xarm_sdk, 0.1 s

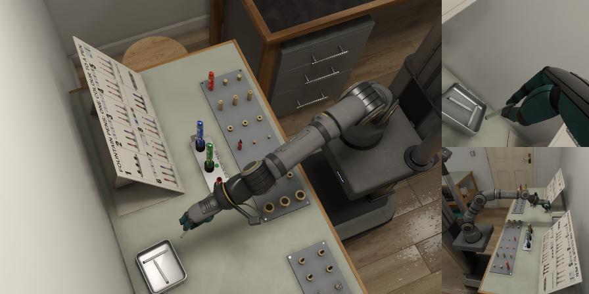R 689 157 1010, 41 0 -91, 91 -1 41, 0, tips 13 31 104, 14 46 106, 5 37 56. Base. Camera 776 476 2148, -19 -39 -90, -92 38 3
arm.set_servo_cartesian([689.1, 157.5, 1010.0, 155.9, -0.1, 89.5])
arm.set_gripper_position(0)
arm.move_thumb(13.3, 30.5, 104.4)
arm.move_index(13.6, 45.7, 105.9)
arm.move_middle(5.1, 36.6, 56.2)
base.move(0.0, 0.0, 0.0)

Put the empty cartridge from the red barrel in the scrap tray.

arm.set_servo_cartesian([718.2, 187.6, 987.2, 146.8, -0.1, 89.8])
arm.move_thumb(12.8, 36.4, 102.5)
arm.move_index(13.9, 40.3, 104.5)
arm.move_middle(5.1, 36.6, 56.5)
